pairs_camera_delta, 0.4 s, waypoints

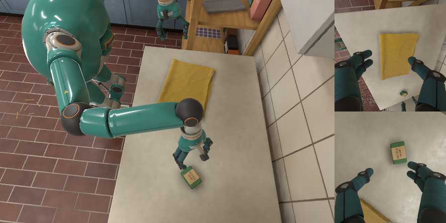R 92 157 654, 15 66 73, -88 42 -20, 76, tips 0 -47 145, 12 46 147, -12 46 147. L 29 -322 806, 22 53 82, 94 13 -33, 80, tips 0 49 145, 12 -48 147, -12 -48 147. Camera 1598, 4 -47 -88

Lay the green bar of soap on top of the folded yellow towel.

R: position x=-10 y=+38 z=-11 rotation rx=-2.9 ry=-4.4 rz=-5.3 grip=+1 thumb thumb_x=+0 thumb_y=-1 thumb_z=+0 index index_x=+0 index_y=+0 index_z=+0 middle middle_x=+0 middle_y=+0 middle_z=+0 | L: position x=+0 y=+0 z=+0 rotation rx=+0.4 ry=-0.8 rz=+0.4 grip=+1 thumb thumb_x=+0 thumb_y=+1 thumb_z=+0 index index_x=+0 index_y=-1 index_z=-1 middle middle_x=+0 middle_y=-1 middle_z=+0
